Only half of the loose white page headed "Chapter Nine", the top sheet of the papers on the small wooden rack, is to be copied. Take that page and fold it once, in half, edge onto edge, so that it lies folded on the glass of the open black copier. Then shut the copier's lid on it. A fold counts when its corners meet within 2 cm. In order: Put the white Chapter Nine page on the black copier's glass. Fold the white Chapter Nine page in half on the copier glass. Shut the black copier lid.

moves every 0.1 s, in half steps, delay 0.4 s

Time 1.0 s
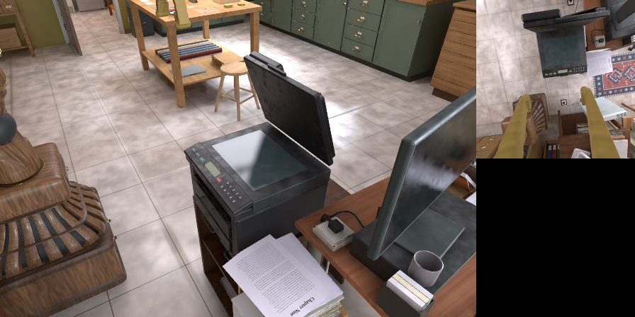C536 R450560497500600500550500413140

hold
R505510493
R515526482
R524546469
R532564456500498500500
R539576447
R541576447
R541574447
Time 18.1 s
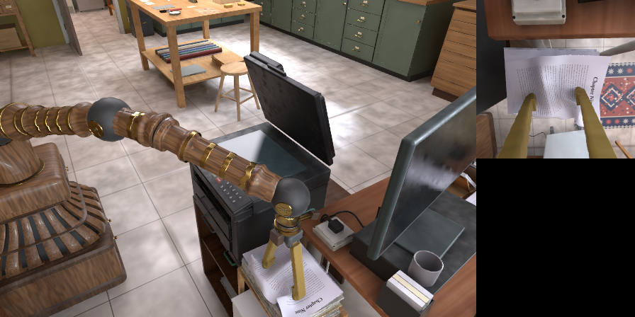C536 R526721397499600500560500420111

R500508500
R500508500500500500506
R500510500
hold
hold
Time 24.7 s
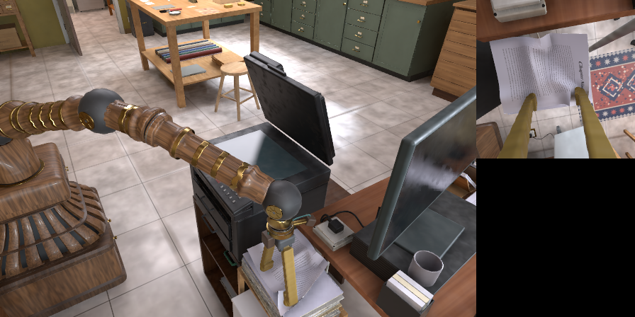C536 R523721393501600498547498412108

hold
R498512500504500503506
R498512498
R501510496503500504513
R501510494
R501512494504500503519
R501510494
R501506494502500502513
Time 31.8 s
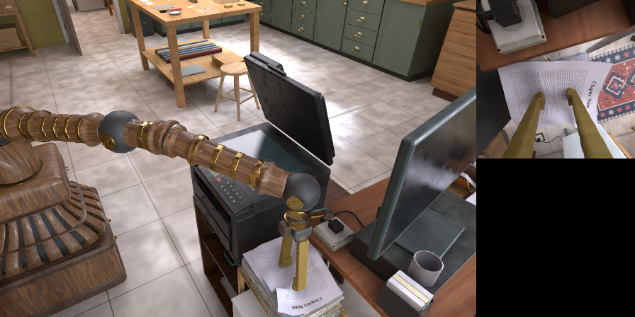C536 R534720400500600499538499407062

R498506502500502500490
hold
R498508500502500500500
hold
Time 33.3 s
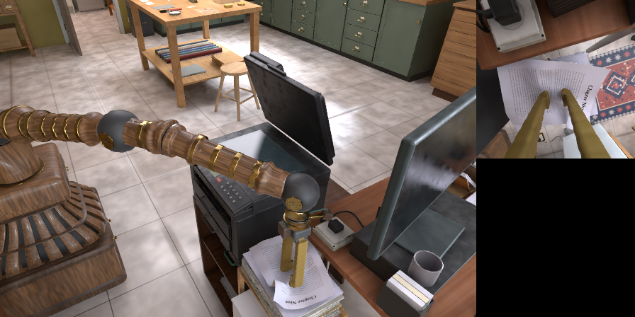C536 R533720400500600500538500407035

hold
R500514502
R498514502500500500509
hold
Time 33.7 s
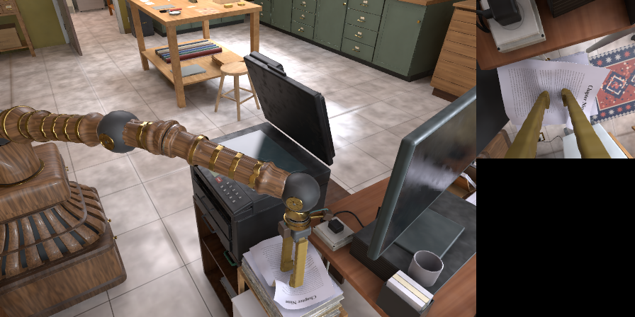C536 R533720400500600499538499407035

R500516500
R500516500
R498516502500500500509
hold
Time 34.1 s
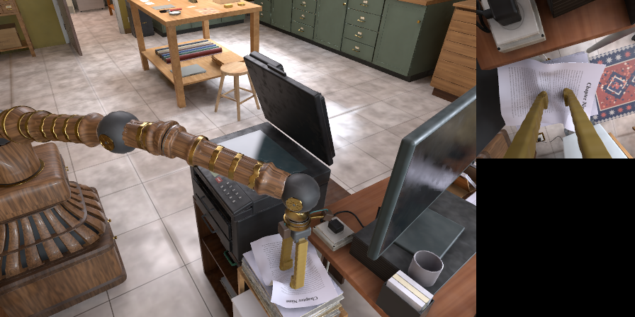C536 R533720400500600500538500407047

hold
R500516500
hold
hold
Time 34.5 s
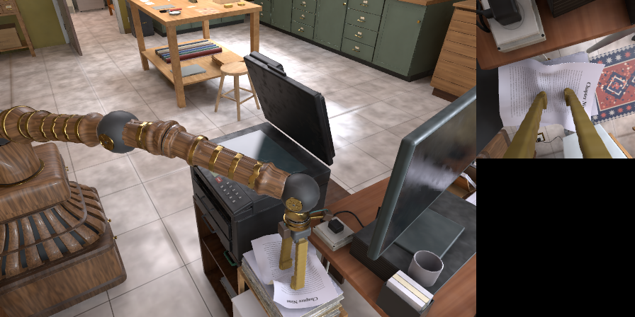C536 R533720400500600500538500407053

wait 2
R500522500
R500530500
R498534500
R498536500500500500508
hold
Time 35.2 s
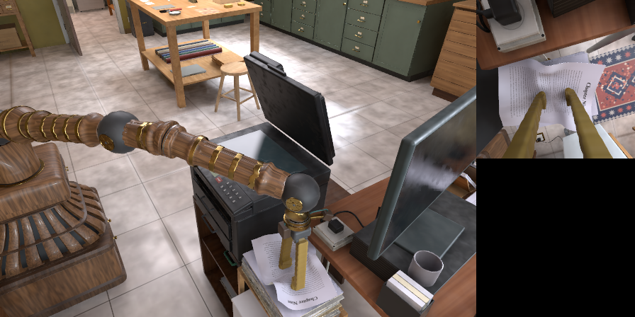C536 R533720400500600500538500407055

hold
hold
hold
R498536502
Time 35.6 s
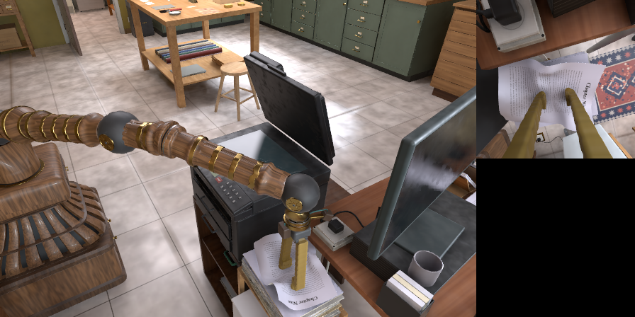C536 R533720400500600500538500407055

R498536502500502500509
hold
hold
R498534502
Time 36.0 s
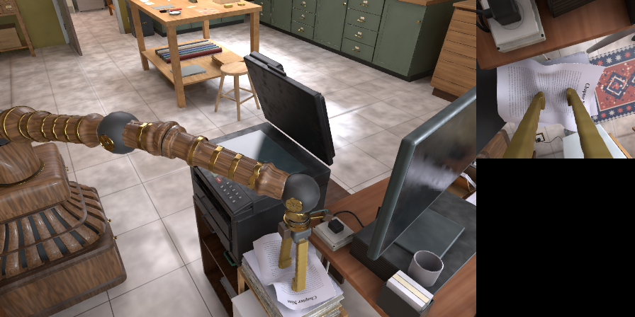C536 R533721400500600500538500408061

R498534502500500500508
R498536502
hold
hold
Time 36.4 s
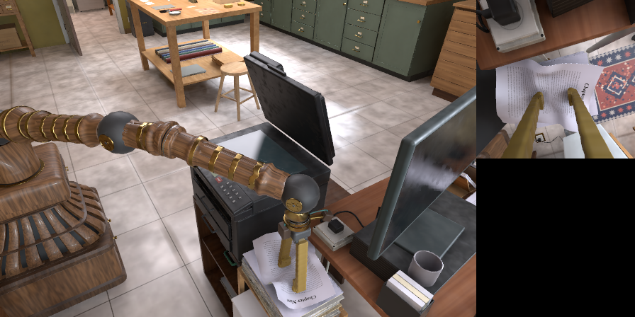C536 R533721400500600500537500407069

hold
hold
hold
hold
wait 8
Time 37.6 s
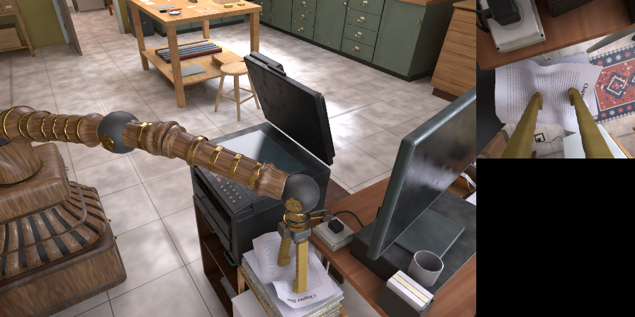C536 R533721400500600500538500407076

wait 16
R498520502
R498502502
R498486500
R500468500
R500458500
R500458500
R500474500
hold
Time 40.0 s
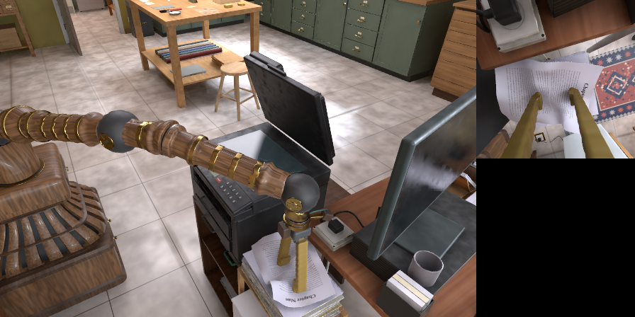C536 R533720400500600500537500407077

R500500500
hold
hold
hold
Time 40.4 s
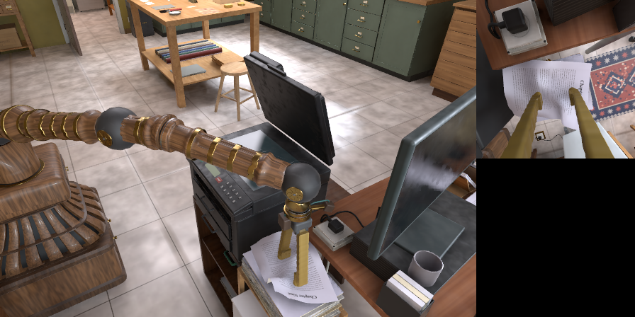C536 R533712400501600500537500407077

hold
R500498500
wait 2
R499498506500500500508
R496496514500502500524
R495496520500504500500
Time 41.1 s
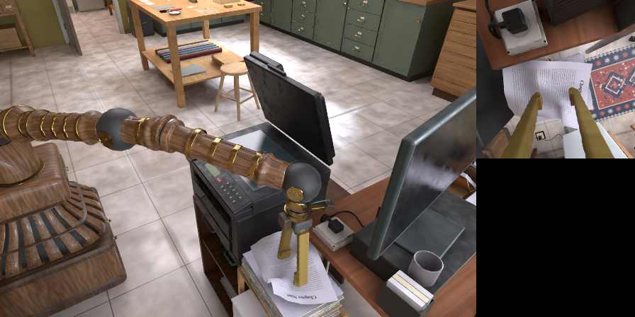C536 R533712400500600500537500407077

R495498524500504500540
R494496527500504500540
R492494527500504500540
R492496527500504500540
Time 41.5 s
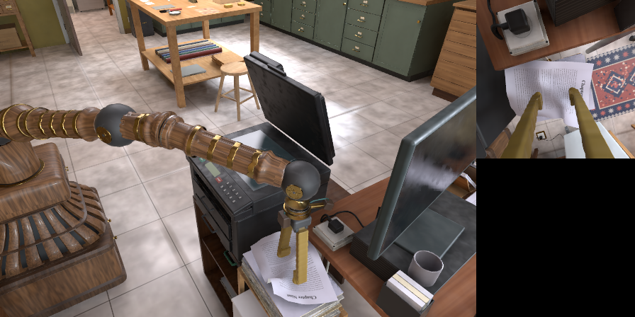C536 R533712402500600500536500407077

R495496526500504500540
R495498522500504500534
R496496512
R497498506
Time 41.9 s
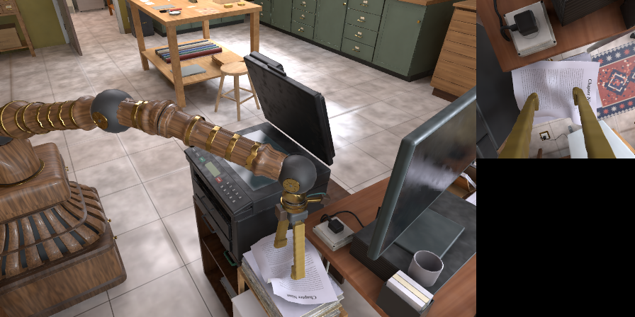C536 R531711408500600500533500406102

hold
hold
hold
R509506507500502500492
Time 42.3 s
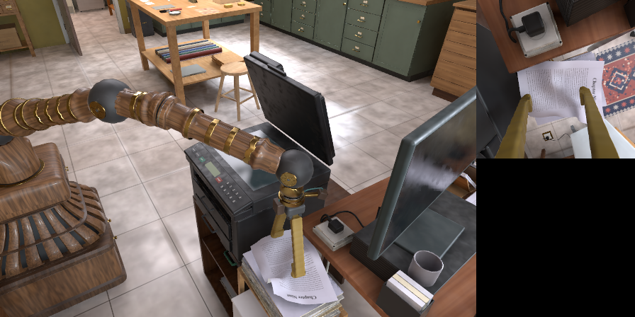C536 R530711411500600500531500405138

R518514515500504500480
R527524524500506502500
R531528526500506500500
R520532519500504500500
R507528505
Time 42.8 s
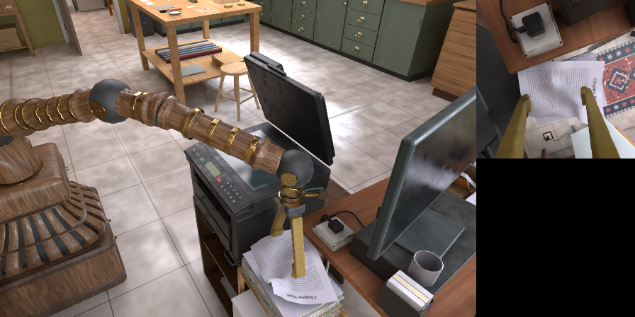C536 R531711412500600500531500405140

R500524498
R500518500
R500510500
R500506500
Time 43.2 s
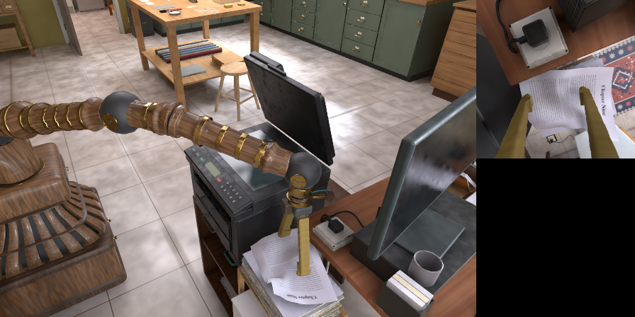C536 R537717417499600500527500404128

hold
hold
hold
R500504500500502500500
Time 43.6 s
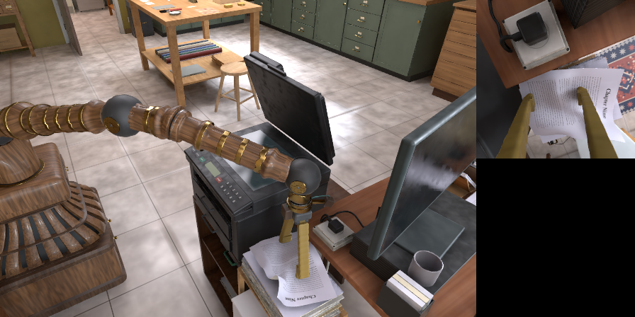C536 R537722417500600500527500404120

R498506498500506500500
R499506496500512500500
R497508492500518500500
R497508492500524500500
R497508490500528500500
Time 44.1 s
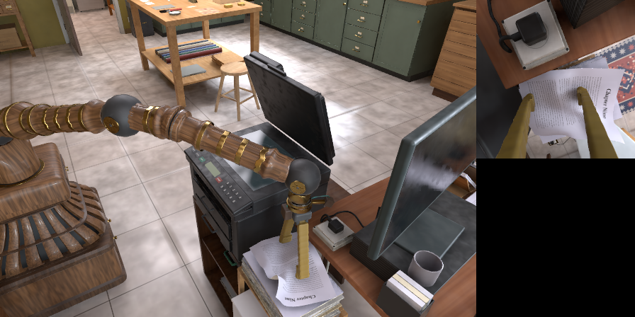C536 R537722417500600500526500403120

R495508489500530500500
R496510487500532500500
R498510488500532500500
R498510488500532500500
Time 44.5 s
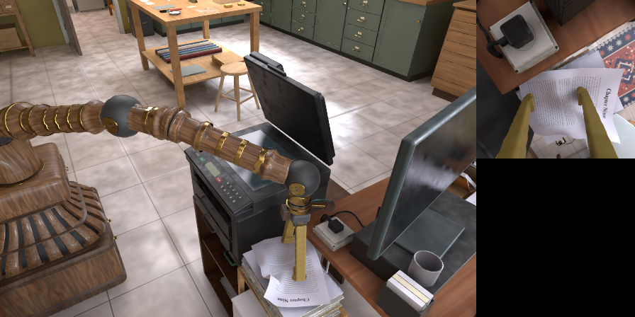C536 R536722415500600500511500401121

R495510489500532500500
R495510489500532500500
R496510487500532500500
R496510487500532500500
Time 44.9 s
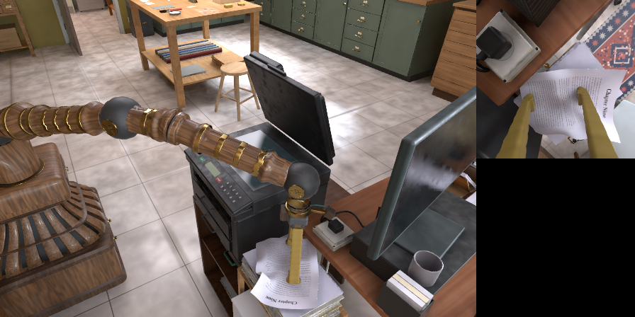C536 R536722412500600500488500401121

R496510487500532500500
R494510487500532500500
R494510487500532500500
R496510487500532500500
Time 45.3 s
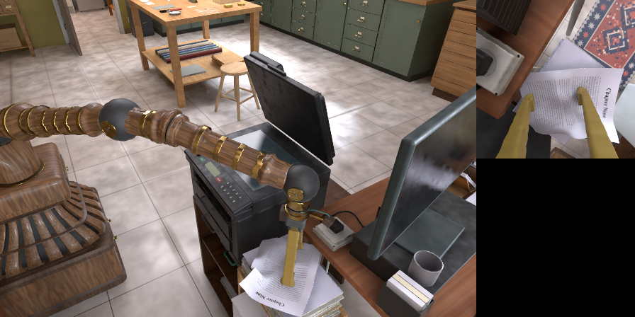C536 R535722410500600500465500406121

R496510487500532500500
R496510487500532500500
R495510489500532500500
R497510490500530500500
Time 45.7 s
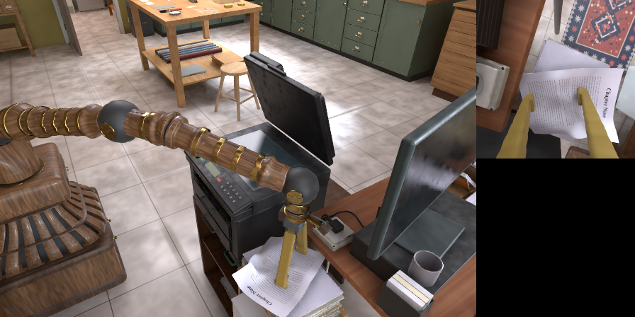C536 R534722407500600500445500417121

R497512492500524500500
R497512494500518500500
R497512496500514500500
hold
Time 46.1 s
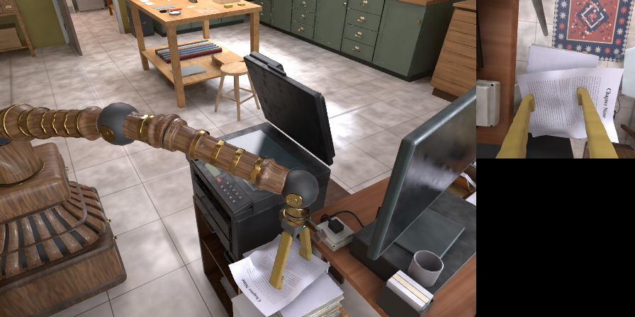C536 R534722405500600500427500432121

hold
R500500500500502500500
R498486500
R496460497503502496500
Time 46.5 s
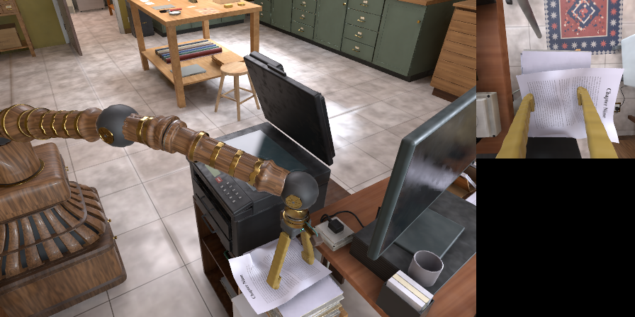C536 R533722403500600500419500441121

R493440495505504493500
R481436491510504487500
R473440488512504483500
R464444481515506478496
R451460475518504474500
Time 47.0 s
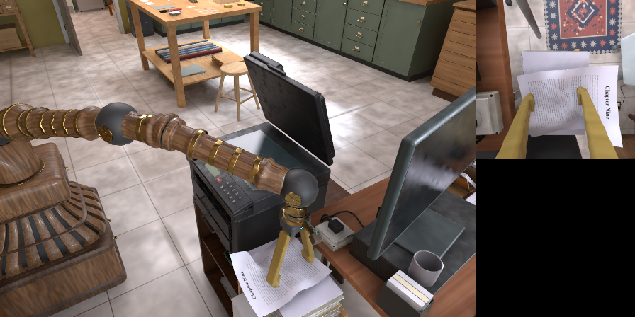C536 R533718403501600501419501442120

R438470466518504472493
R434478465520504472500
R432478467520504472496
R434480467520504472500
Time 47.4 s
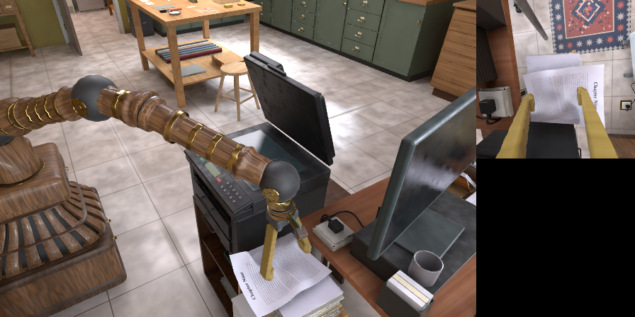C536 R528705401514599509418516446120

R436486465520502472496
R436498465518502472500
R436506467518500472496
R438512468518500470500
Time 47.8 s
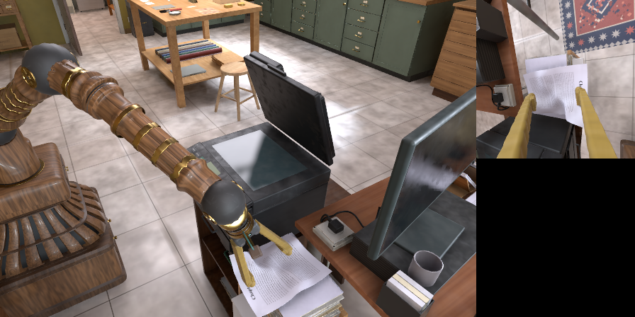C536 R513700393535591521422541452111

R442516468518500470497
R447524473520498472500
R457536478520498472500
R468554484518498470500
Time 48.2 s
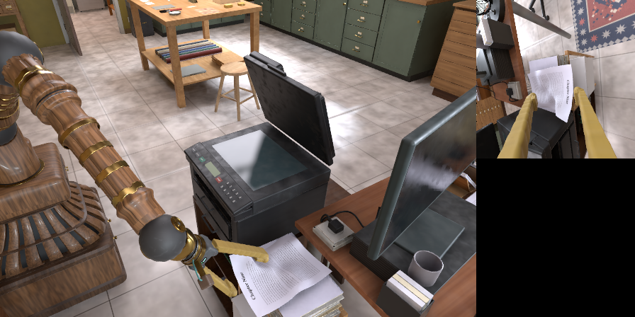C536 R499699386554578532433563460103

R479560491516500472500
R487546494513500480500
R492526497508500487500
R496510497
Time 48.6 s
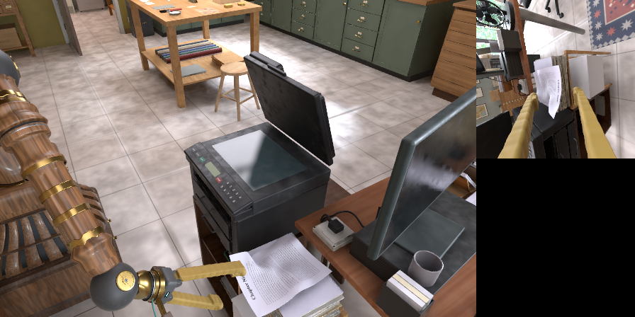C536 R487705380570559541449581470100

R500504500502500498500
hold
hold
R507500509503500496493
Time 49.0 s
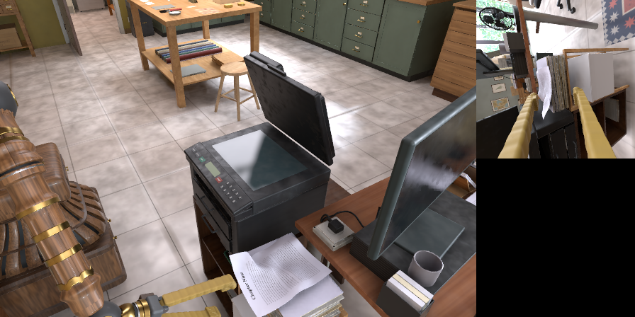C536 R484715378578543545463590478100

R518502517505502493479
R529504524508504487500
R535502527508506483470
R535504527508504487500
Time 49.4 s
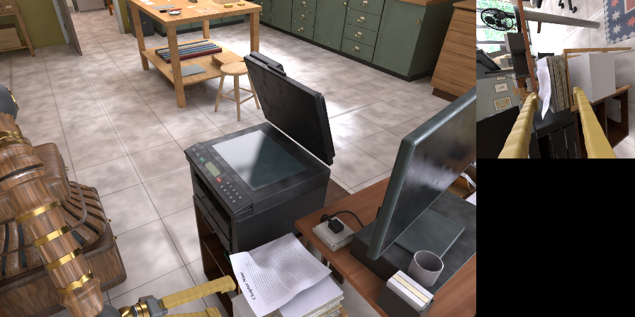C536 R484715378578542546464591479100

R533506525505502491463
R529506522503500492500
R526504520503500494475
R520504513
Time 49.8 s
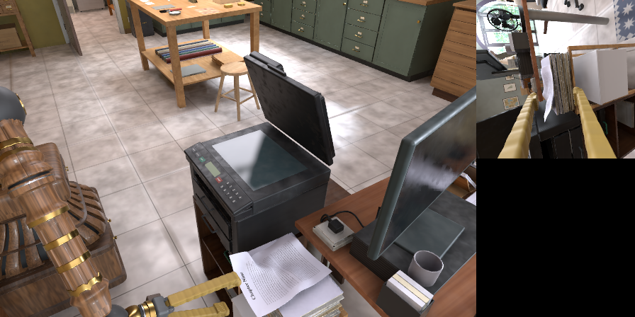C536 R490716383583533546471594484098

R515504510
R507500505500500498500
hold
hold
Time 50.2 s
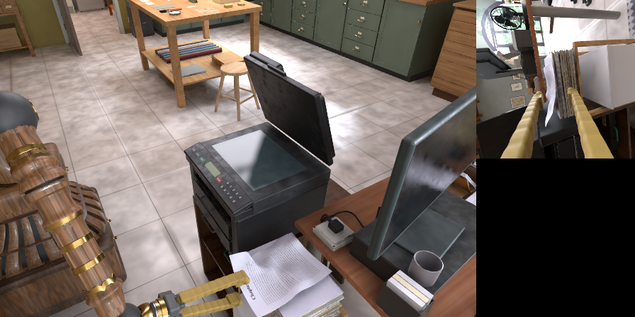C536 R496717388585527546476596487065

R500500500500500500486
hold
hold
hold
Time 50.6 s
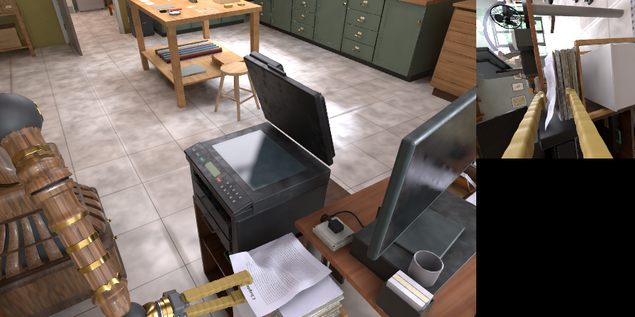C536 R498718389585526546477597487058

hold
hold
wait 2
R500498502500500500486
hold
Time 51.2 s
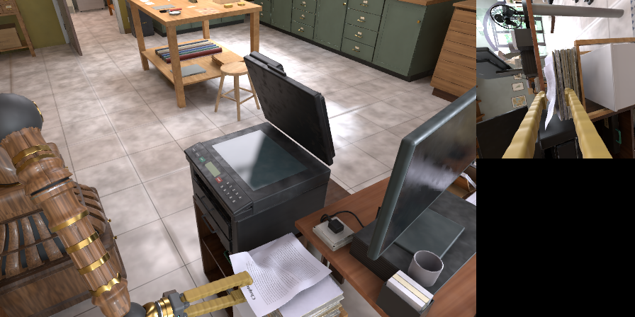C536 R498718389585526546477597487048

R500500500
hold
R500500500500500500486
hold
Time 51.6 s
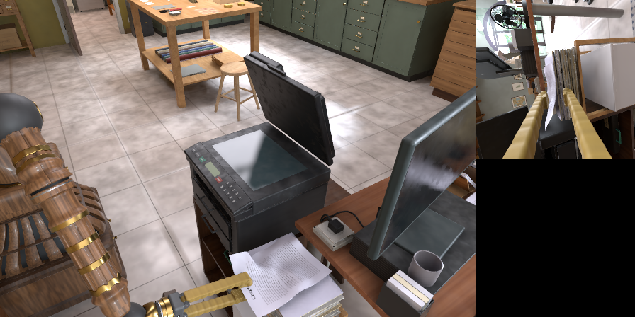C536 R498718389585526546477597487040

hold
hold
R498498500500500500484
hold
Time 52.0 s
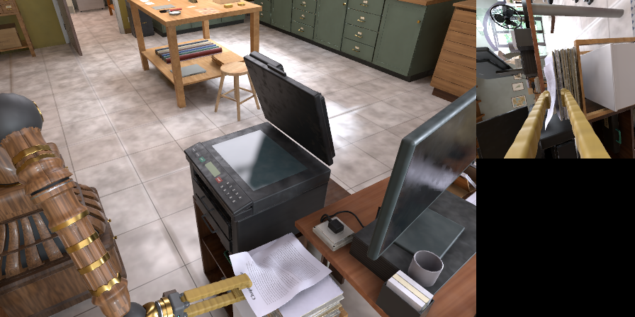C536 R498718389585526546477597487026

hold
hold
hold
hold
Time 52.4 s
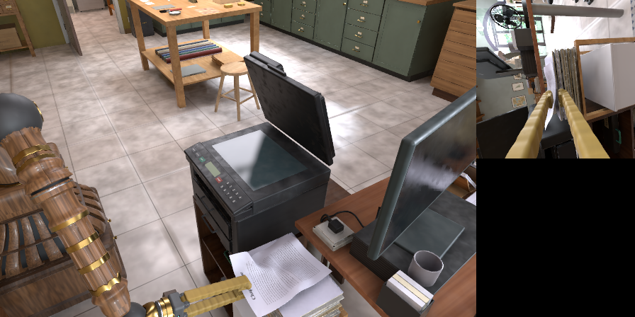C536 R498718389585526546477597487012

hold
hold
hold
hold
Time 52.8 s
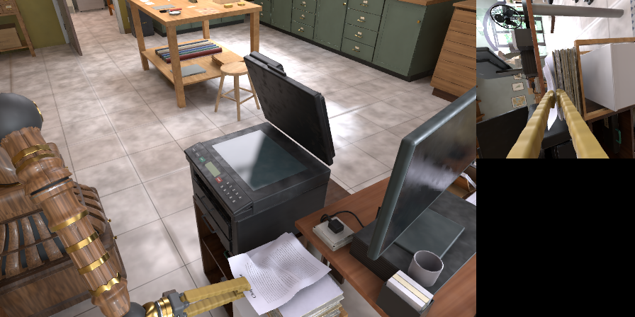C536 R498718389585526546477597487002

hold
hold
R502488500497500506500
R502474502494500511500
